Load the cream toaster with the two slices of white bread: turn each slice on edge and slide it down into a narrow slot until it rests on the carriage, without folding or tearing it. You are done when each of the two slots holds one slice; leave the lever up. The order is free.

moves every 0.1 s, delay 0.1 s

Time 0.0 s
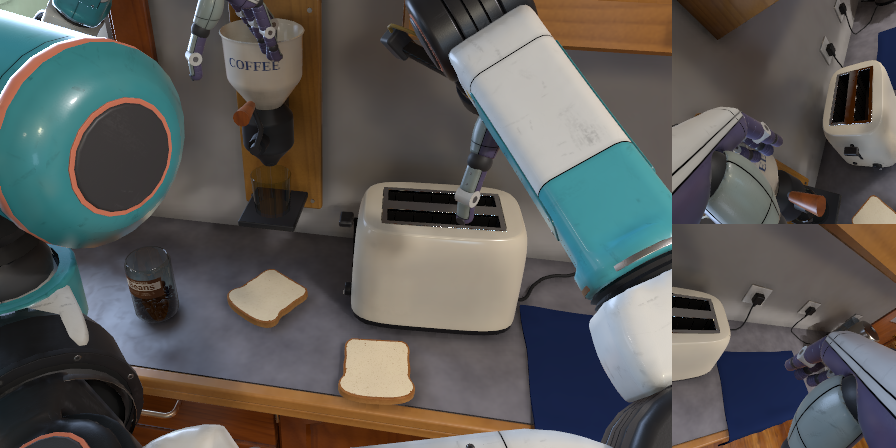C534 R545575379500600500583500556093t515490622i521603619m504605623r487605619l472601598e547565294 L471564443500600500417500444093t515510622i521397619m504395623r487394619l472398598e402571467

hold
Rm500499500
Ri498500500m500485501r500493502l500498501
Ri496500500m500461494r500464501l501481507
Ri495500500m501442477r501442485l504457503
Rm502449466r503439464l509440482
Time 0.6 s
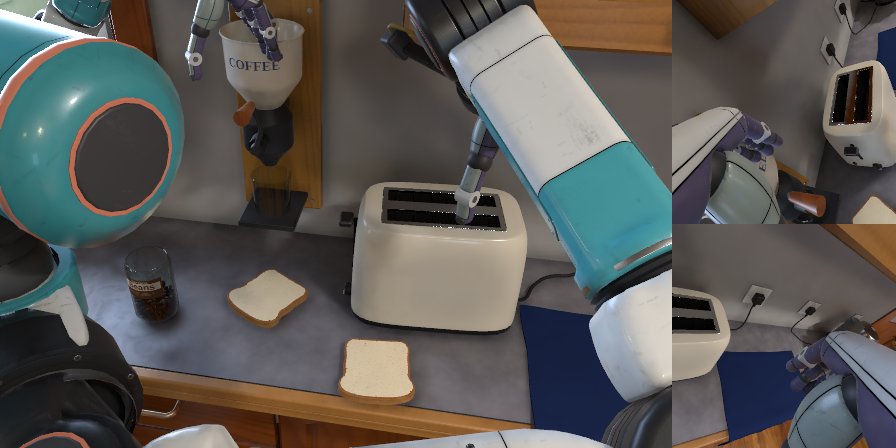C534 R545575379500600500583500556086t515490622i518603619m504578621r487583623l472590603e547565294 L471564443500600500417500444093t515510622i521397619m504395623r487394619l472398598e402571467

Rm502471471r504462462l509452467
Rr503484472
Rm501497493r501496491l503493484
Rr500499494
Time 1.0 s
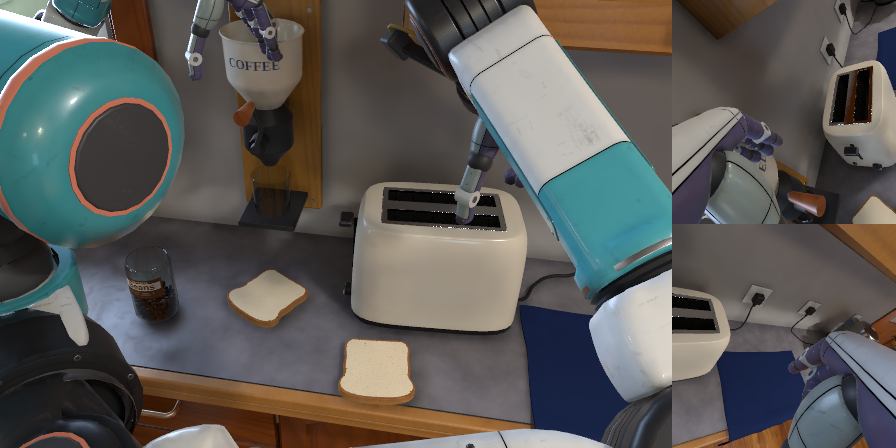C534 R545575379500600500583500556065t515490622i516603619m506538590r491533584l480534577e547565294 L471564442500600500417500444093t515510622i521397619m504395623r487394619l472398598e402571467

R498505501500498500500t500504500i499497501l501499498e500501498
R495514504500495500500t500508500i499494502e500501493
R493525506500492500500t500510500i499491503e501506491
R491533508500489500500t500511500i500490503e502513495 L499499499
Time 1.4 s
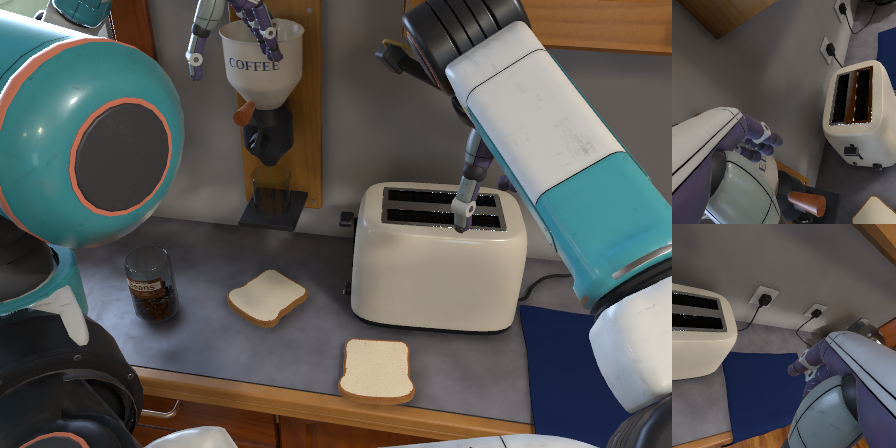C534 R543579380500600500580500560057t515496622i515599620m507536587r491532579l482532571e547565293 L471564443500600500417500444093t515510622i521397619m504395623r487394619l472398598e402571467

R488540511500486500500t500511500i500490502
R487544512500485500500t500511500i500489502
R486547512500484500500t500510500i500489501
R486547512501484500500t500507500i500490501
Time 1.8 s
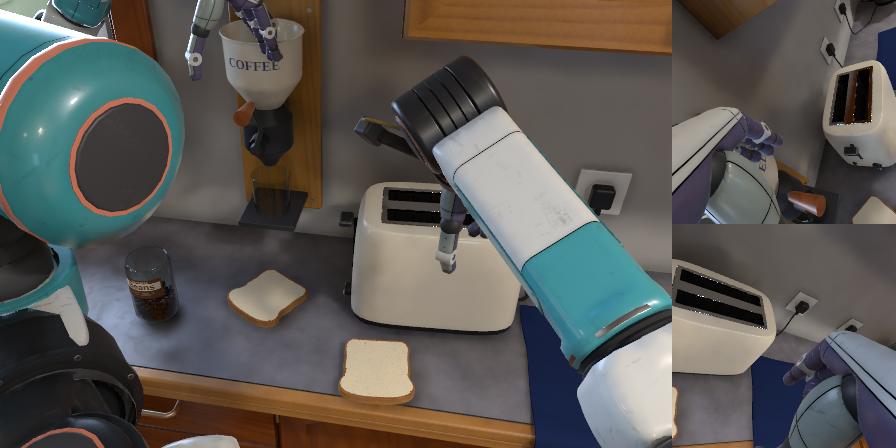C534 R538598385500600499565500576037t515509622i515586623m507536587r491532579l482532571e548573292 L471564442500600500417500444093t515510622i521397619m504395623r487394619l472398598e402571467

R486547513501484500500t500506500i500494500
R486547513500484500500t500504500i500496500
R486547512500484500500t500505500i500501500
R486547512501484501500t500499500i500501500
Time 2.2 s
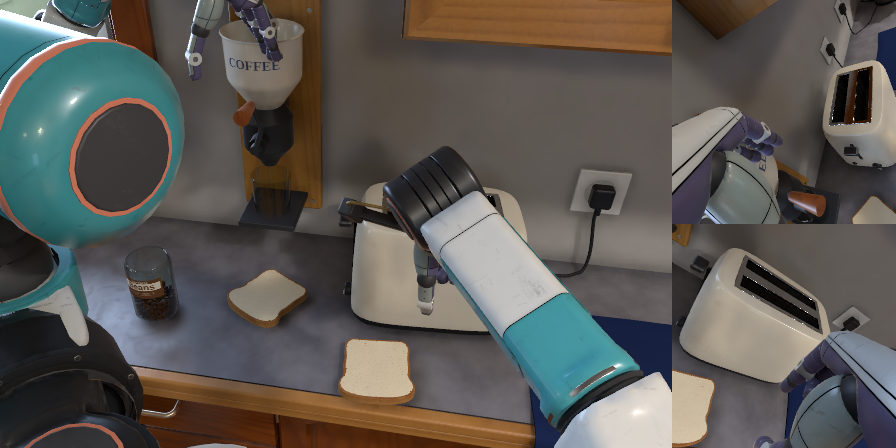C534 R532619391501600499544500590025t515516622i515577623m507536587r491532579l482532571e549585292 L471564442500600500417500444093t515510622i521397619m504395623r487394619l472398598e402571467

R487546512501485501500t500501500i500500499
R487544512500485500500t500501500i500501500
R488540511500486500500i500499500
R490534509500489500500t500500499i500498500
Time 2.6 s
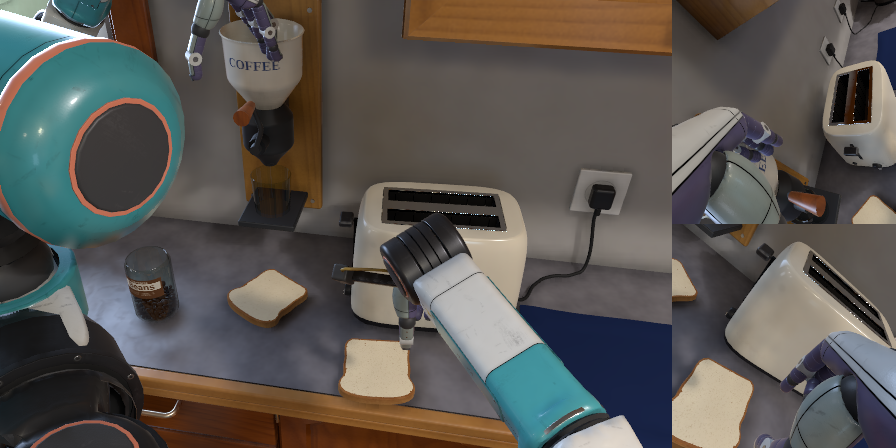C534 R526639397500600499522501598025t515518622i515579623m507536587r491532579l482532571e548596294 L471564442500600500417500444093t515510622i521397619m504395623r487394619l472398598e402571467

R492526506501491500500t500504499i500492500m500499498r500499497l501500498
R494520505501493500500t500501500i500503500m499500500r500500499l501500500
R496513503500496500500i500502500m500500501
Re500500502
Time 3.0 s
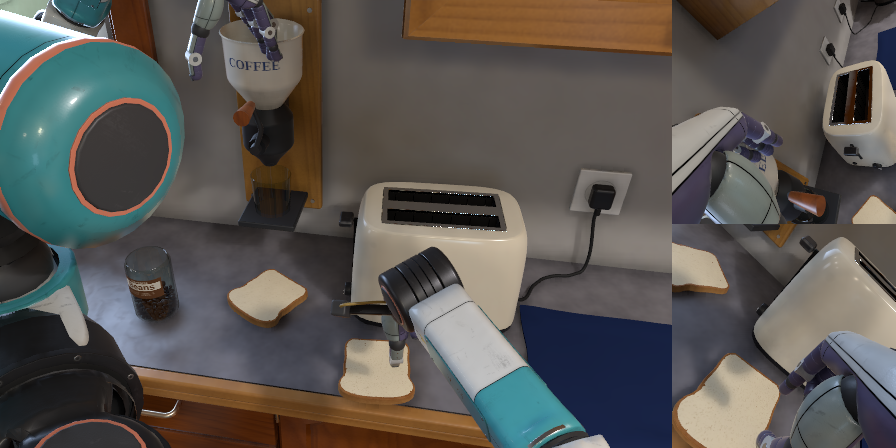C534 R524650399500600500510500599020t515520622i515575623m506536586r491531578l482532570e547603297 L471564442500600500417500444093t515510622i521397619m504395623r487394619l472398598e402571467

hold
Ri500498500
hold
hold
R495508503
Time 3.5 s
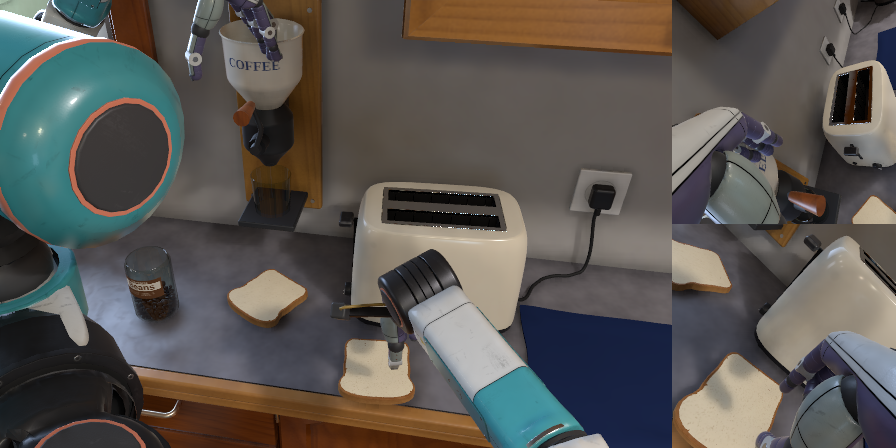C534 R523651400500600500509500600022t515519622i515576623m507536587r491532578l482532570e547603297 L471564442500600500417500444093t515510622i521397619m504395623r487394619l472398598e402571467

R490516506
R488522507501500500500
R490523506
R493521503
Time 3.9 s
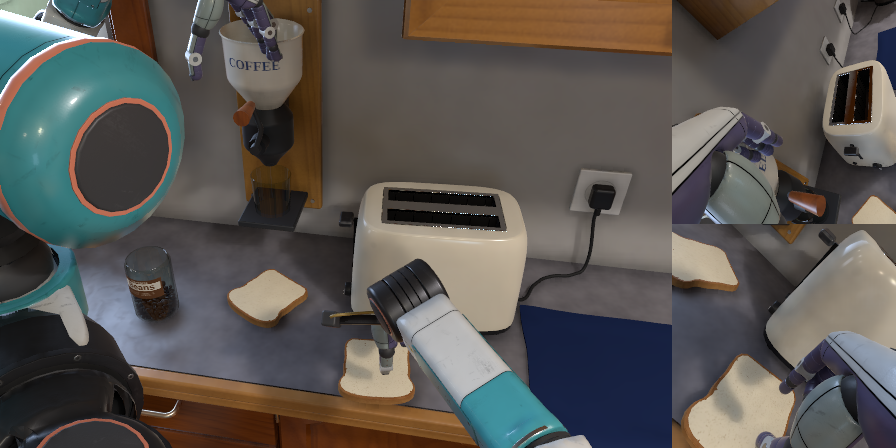C534 R520657402500600500509500600022t515519622i515576623m507536587r491532579l482532570e547607300 L471564443500600500417500444093t515510622i521397619m504395623r487394619l472398598e402571467

R497516501
R499510500
R500504500
R500501497
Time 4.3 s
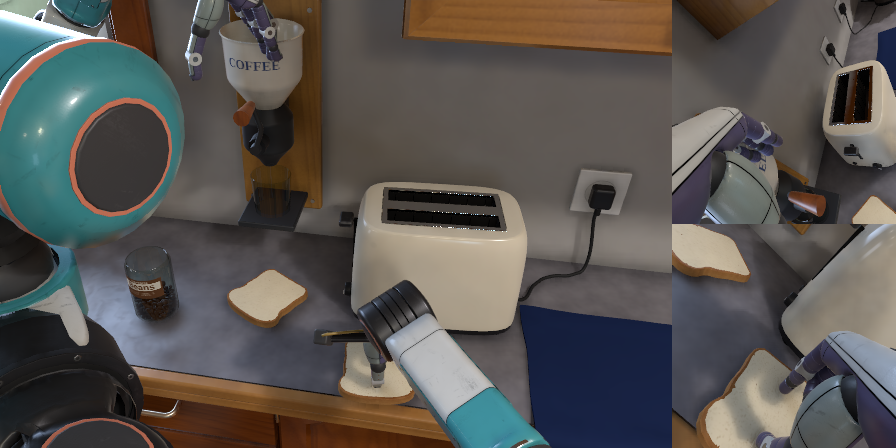C534 R518664403500600500509500600022t515519622i515576623m507536587r491532579l482532570e545611301 L471564442500600500417500444093t515510622i521397619m504395623r487394619l472398598e402571467

R500500492500501500500
R500500484500503500500i499500500
R501500478500504500500
R500500476500504500500i499501499
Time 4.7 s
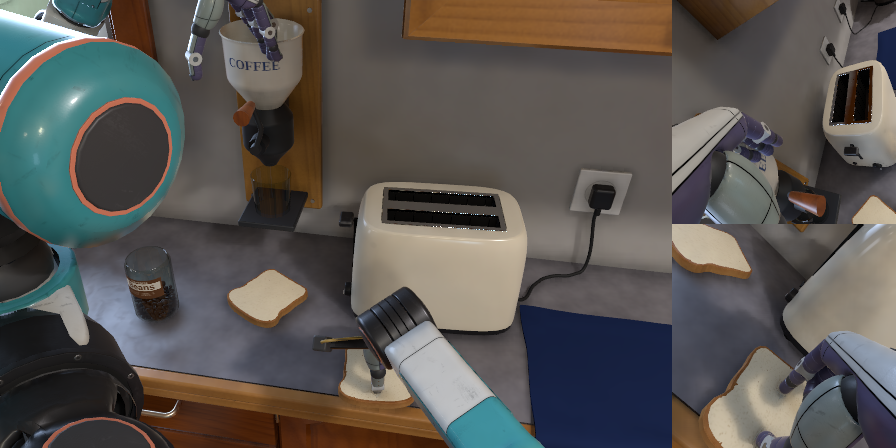C534 R518665401500600501510499599021t515520622i515576623m507536587r491532579l482532570e545611297 L471564443500600500417500444093t515510622i521397619m504395623r487394619l472398598e402571467

R500500477500504500500t500499500i500500499
R500500483500503500500 L500500500
R500500490500502500500 L500500500
R499496493502501499500i500498500
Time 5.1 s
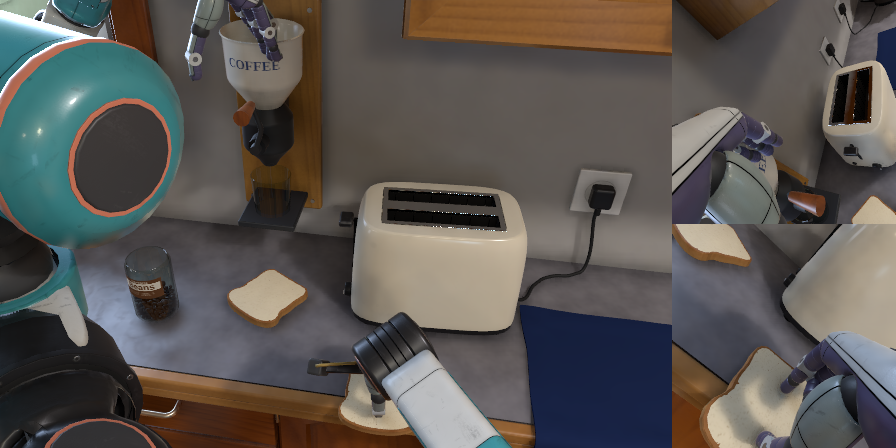C534 R519665390500600501517499599022t515519622i515577622m507536587r491532579l482532570e544611288 L471564442500600500417500444093t515510622i521397619m504395623r487394619l472398598e402571467

R498492491505500499500i500499500 L499499500
R497494486509500499500
R497498480512500498500i500500501
R498501478515500498500
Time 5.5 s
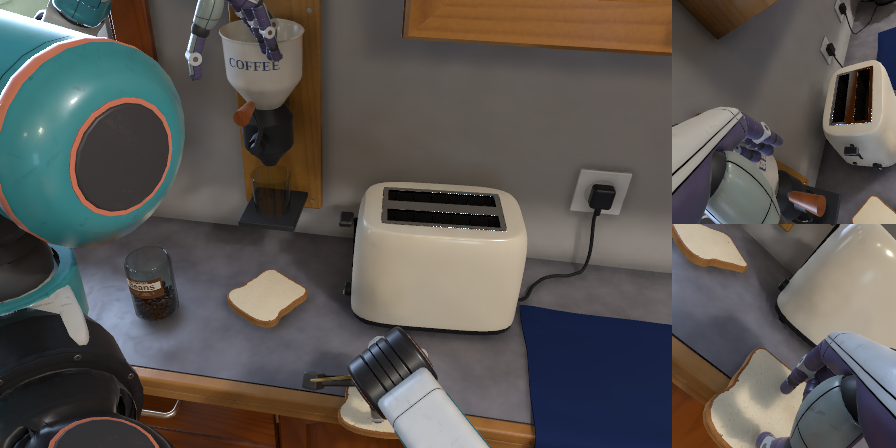C534 R518663386502600509518491598022t515519622i515576622m507536587r491532579l482532570e543612281 L471564443500600500417500444093t515510622i521397619m504395623r487394619l472398598e402571467

R497503480516500498500
R496503487513500498500i500501500e479514466
R497503493510499498500i500500499e477523475 L500500500
R498503497509499499500i500501500e472531479
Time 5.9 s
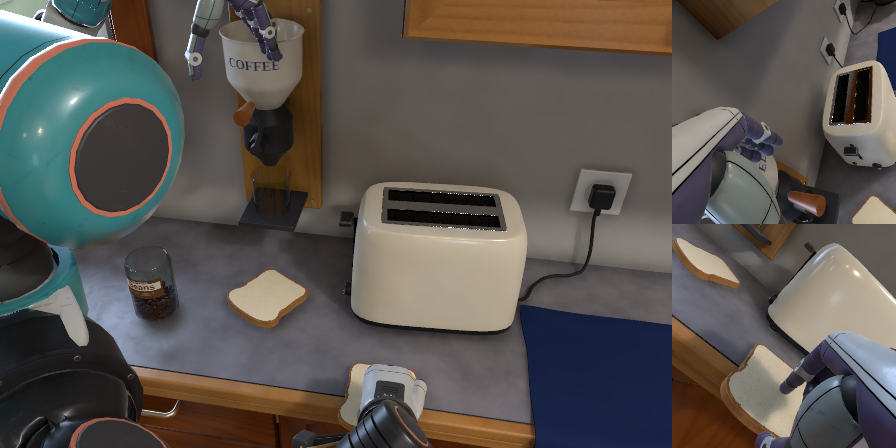C534 R516663379505595530517470594022t515519622i515576623m507536587r491532579l482532570e534615263 L471564442500600500417500444093t515510622i521397619m504395623r487394619l472398598e402571467

R499503496508500499500i500500499e466535479
R500503495510500498500e460535479
R500505495512500498500e456533480
R500506495513501498500e456529482
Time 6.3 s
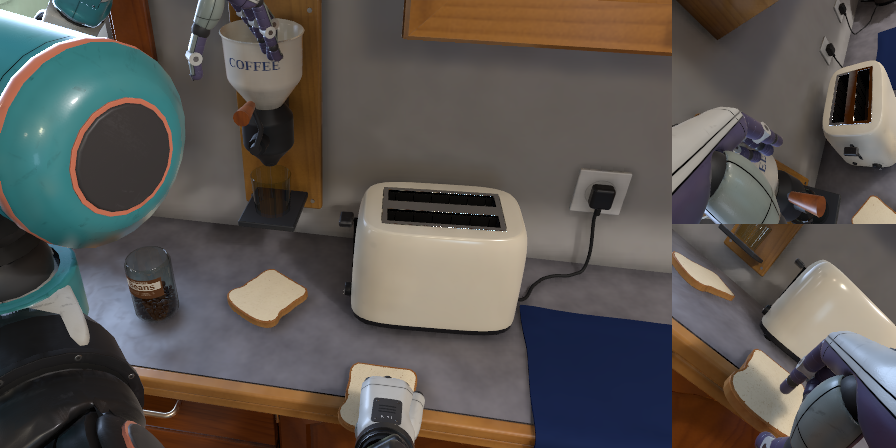C534 R516664378507590543515457589022t515519622i515576623m507536587r491532579l482532570e520629254 L471564442500600500417500444093t515510622i521397619m504395623r487394619l472398598e402571467

R500506495514501498500i500500501e456525484
R499506496516501497500e459521488
R499507497517501497500e465516491
R499506498517500497500i500501500
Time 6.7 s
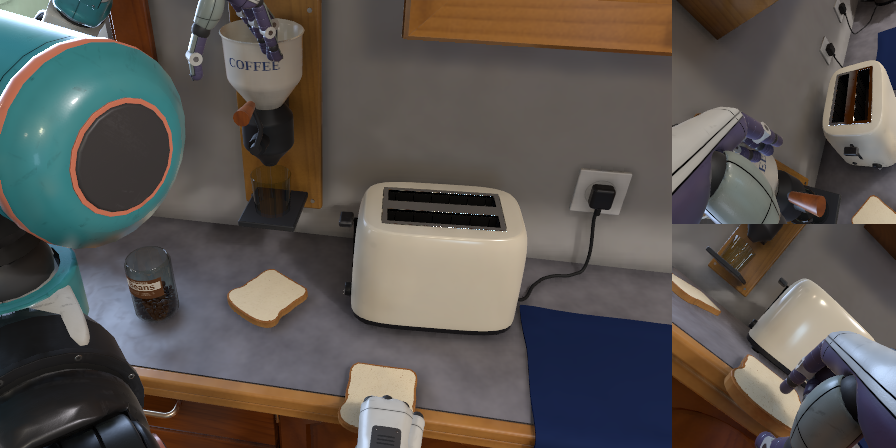C534 R516666376511579561514438577022t515519622i515576623m507536587r491532579l482532570e501640247 L471564443500600500417500444093t515510622i521397619m504395623r487394619l472398598e402571467

R499505499517500497500i500500499
R499505500516500497500i500501500 L499499499
R501504504514500498500
R502502508512500499500i500499500 L502500501
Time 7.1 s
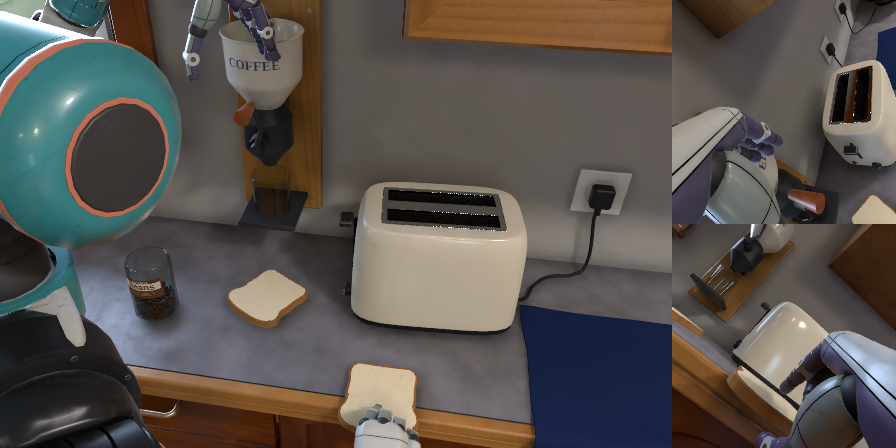C534 R516668376514560579510420559022t515519622i515576623m507536587r491532579l482532570e491645247 L470564442500600500417500444093t515510622i521397619m504395623r487394619l472398598e402571467

R502500510510500499500i500500499
R501499509507500499500i500499500
R500499505
hold
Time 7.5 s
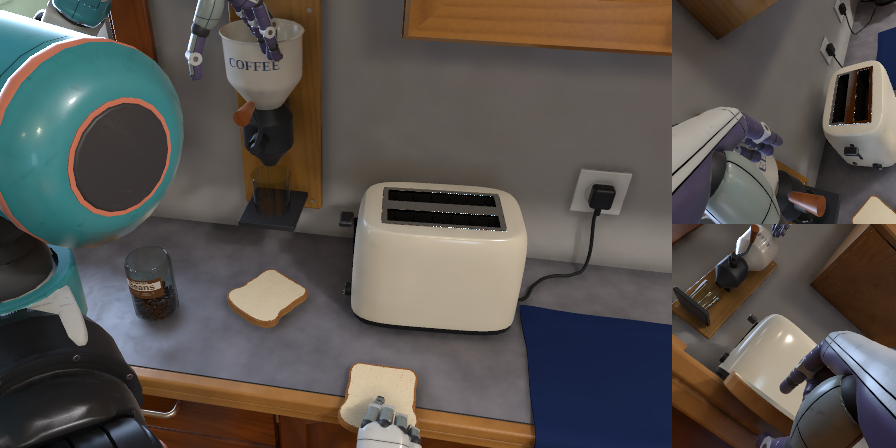C534 R517668380515547587508412546022t515519622i515576623m507536587r491532579l482532570e489650252 L471564443500600500417500444093t515510622i521397619m504395623r487394619l472398598e402571467

R499500500500500500500
Ri500501500
Rt500502500i500492500 L500500500
Rt500505500i500489499
Rt500509500i501487499
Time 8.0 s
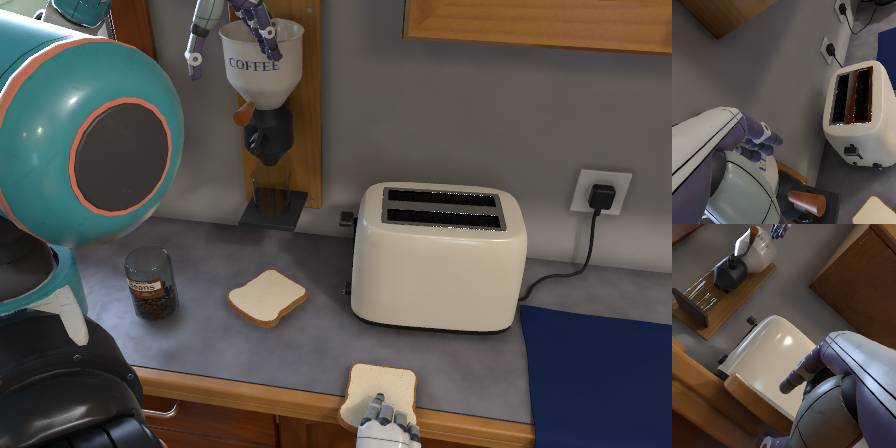C534 R517668381515547587508411546021t515519622i515575623m507536587r491532579l482532570e489650252 L471564443500600500417500444093t515510622i521397619m504395623r487394619l472398598e402571467

Rt500511500i501494499
Rt500511500i500498500
Rt500509500i500499500
Rt500504500i500501500
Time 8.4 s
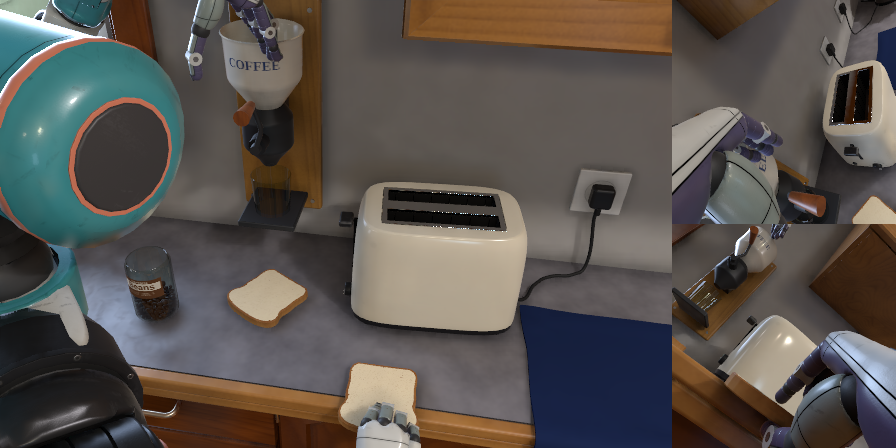C534 R517668381515547587508412546004t515530622i516563622m507536587r491532579l482532570e489650252 L471564443500600500417500444093t515510622i521397619m504395623r487394619l472398598e402571467

Rt500503500i500498500
hold
Ri500499500
Ri501498500
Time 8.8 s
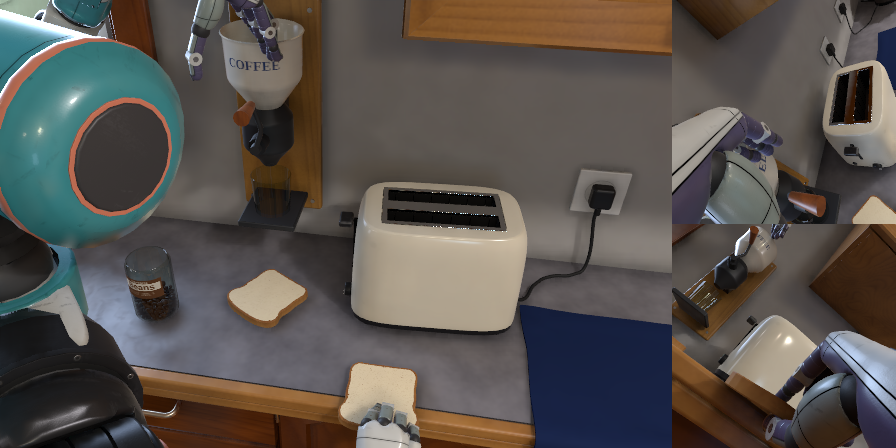C534 R517668381515547587508412546000t515535622i516563622m507536587r491532579l482532570e489650252 L471564443500600500417500444093t515510622i521397619m504395623r487394619l472398598e402571467

Rt500503499i500498500
Rt501507497i501493498m500499497r500499497l501500498
Rt501508497i501492498m500498496r500499496l501499496
Rt500508497i501493498m500498496l502499496
Rt500509497i501492498m500498496r500499496l502499496
Ri501492498m500498496r500499496l502500496
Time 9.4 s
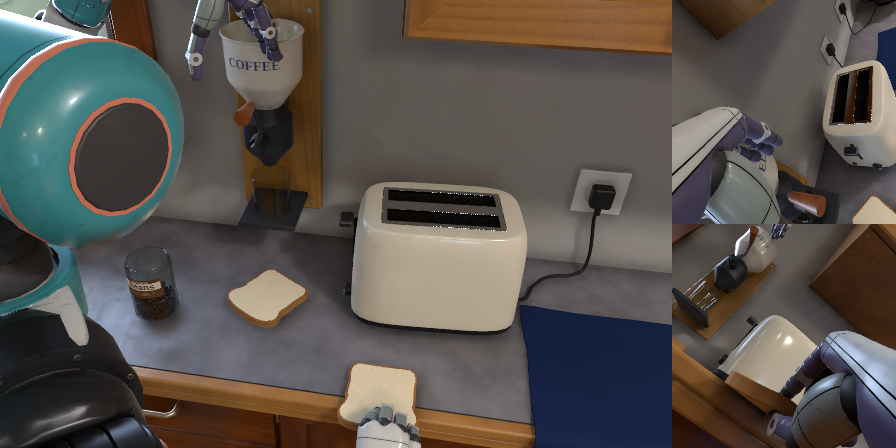C534 R517668381515547587508412546000t516540620i517557621m507535584r491531576l482531567e489650252 L471564443500600500417500444093t515510622i521397619m504395623r487394619l472398598e402571467

Rm500498496r500499496l501499496
Rt501507498i501494498m500498496r500499496l501499496
Rt501506499i501496499m500499496r500499496l500500497
Rt500504499i500497499m500499496r500499496
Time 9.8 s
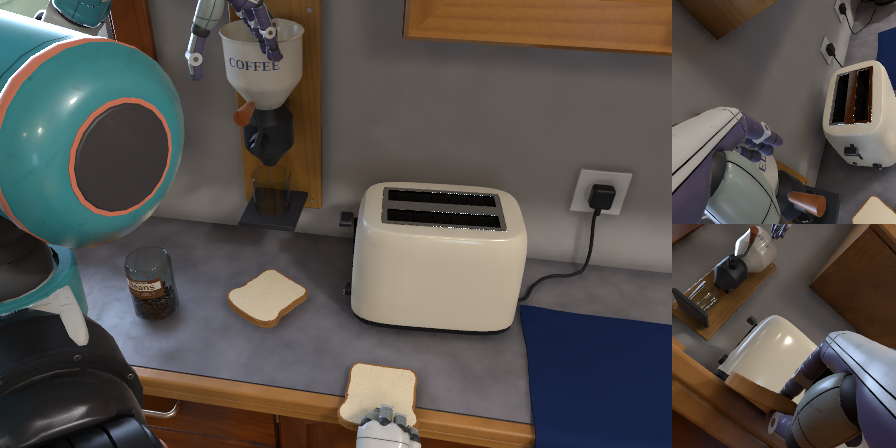C534 R517668381515547587508412546000t516540621i517556621m506534581r491530572l484530562e489650252 L471564443500600500417500444093t515510622i521397619m504395623r487394619l472398598e402571467

Rt500502500i500499500m500499496r500500496l500501500
R500498500499500500500i500499500m500500498r500500499l500501503
R500496501498500500500t499501500i500499500m500500501r500501502l500501505
R500492502496500500500i500499500m500501503r500501503l500501506
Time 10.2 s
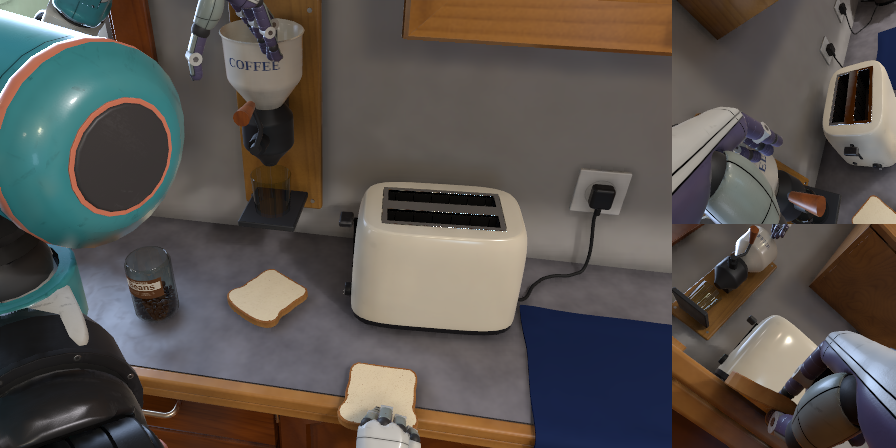C534 R517668381515547587508412546000t516540621i516558621m506533578r492529569l483531560e489650252 L471564443500600500417500444093t515510622i521397619m504395623r487394619l472398598e402571467

R500487504493500501500m500501504r500501503l500501505
R501480506490500502500t500501500m500501504r500500502l500500504
R502475508487500502500m500501504r500500502l500500504
R502470510485500502500
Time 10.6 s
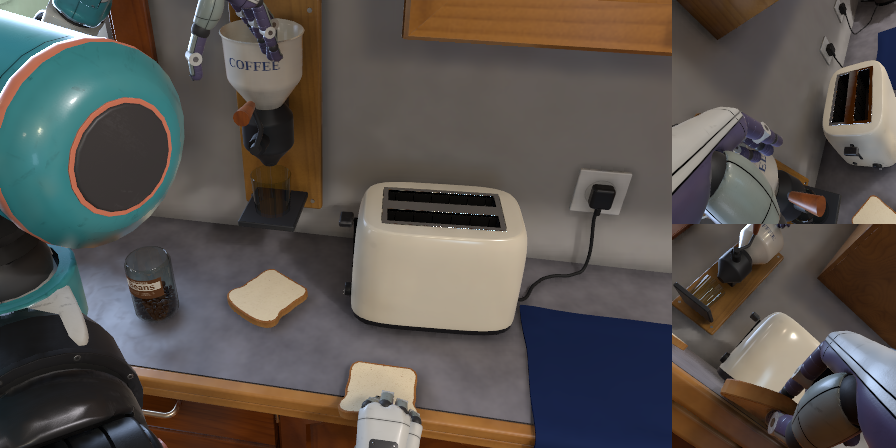C534 R517664382515554583509416553000t515540622i516558621m506534580r492530573l483532565e492649251 L471564442500600500417500444093t515510622i521397619m504395623r487394619l472398598e402571467

R502465511484500503500m500501503r500500501
R503462513483500503500l500501502e536495524
R504460515484500502500
R506457516486500502500m500501502
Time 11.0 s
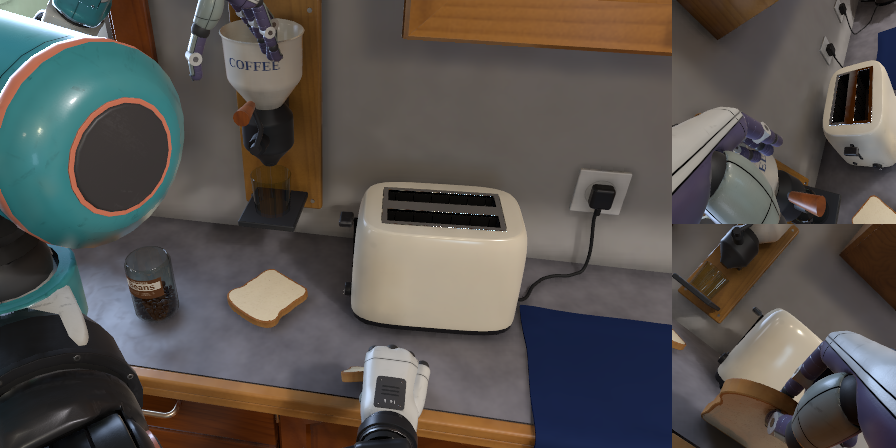C534 R518649387512574566513433573000t516539622i516558621m506535583r492530576l482531568e506646258 L471564442500600500417500444093t515510622i521397619m504395623r487394619l472398598e402571467

R509455516488500502500
R511453517490499501500r500501500
R513453517493498501500
R514452517495498501500
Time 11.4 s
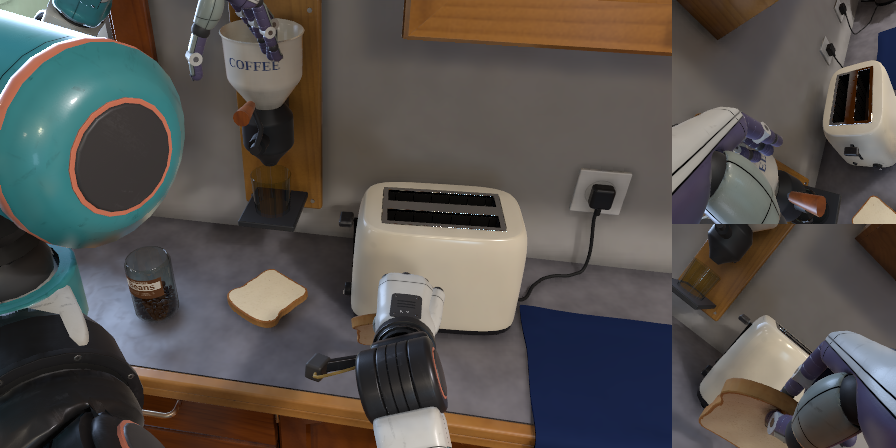C534 R522630394509586551514448584000t516539622i516558621m506536584r492531576l482532569e525640277 L471564443500600500417500444093t515510622i521397619m504395623r487394619l472398598e402571467

R515453518497499500500e526474540
R515454519498499500500e521475539
R515455520498499500500e518472538
R516459524
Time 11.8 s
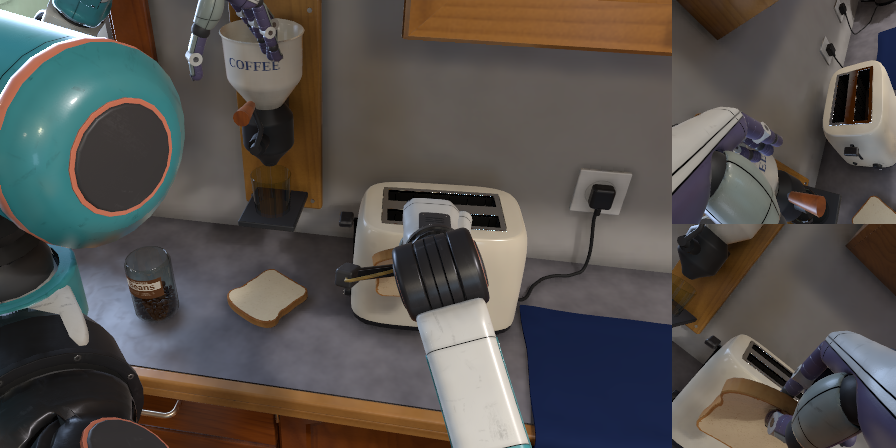C534 R529609402507589546513454588000t516539622i516558621m506536584r492531577l482532569e538628295 L471564443500600500417500444093t515510622i521397619m504395623r487394619l472398598e402571467

R517465529499500500500i500499500
R516475535i500499500
R516484541500501500500i500499500
R515492544i500499500
